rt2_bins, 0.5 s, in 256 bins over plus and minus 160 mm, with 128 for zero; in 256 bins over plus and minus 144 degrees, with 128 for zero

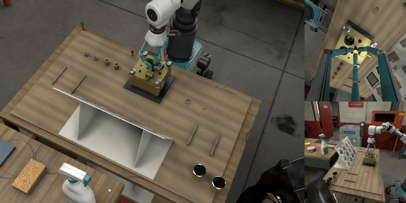R 614 124 150, 0 0 -100, 100 9 0, 13, tips 0 -13 199, 12 7 199, -10 6 199. Base. Camera 1451 535 1250, -51 -24 -83, -51 86 7

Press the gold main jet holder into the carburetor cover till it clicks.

0 127 129 136 128 128 128 221 128 124 128 131 130 128 123 131 128 128 128 128
